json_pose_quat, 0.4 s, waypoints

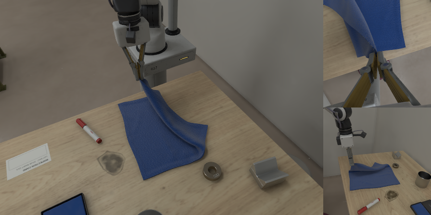R 386 -209 1034, 14 -3 -99, -13 -99 1, 2. Camera 932 -378 1492, -61 28 -74, 45 89 -3
{"arm": {"position": [0.386, -0.209, 1.034], "rotation": [0.011, 0.995, -0.064, 0.070], "gripper": 0.002}}

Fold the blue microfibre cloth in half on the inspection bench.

{"arm": {"position": [0.381, -0.224, 1.027], "rotation": [0.012, 0.996, -0.060, 0.061], "gripper": 0.000}}
